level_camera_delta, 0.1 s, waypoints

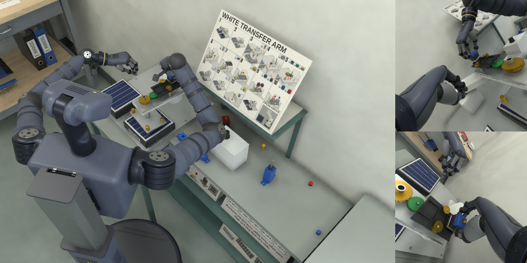R -135 1089 1196, 16 96 24, -58 -10 81, 30, tips 14 24 124, 23 69 125, 6 70 125, -10 43 56, -22 41 51. L -313 1114 1248, 51 85 9, -84 52 -13, 0, tips 11 -40 124, 23 -48 125, 6 -51 125, -10 -41 61, -22 -40 55. Base. Camera 2101, -1 78 62, 100 2 0

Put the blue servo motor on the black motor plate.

R500502499500500500486t504528490i498486496m499486495r500500500l500500500 L500499500499500500500t499497499i500500500m500501499r500500501l500500500 B500500501
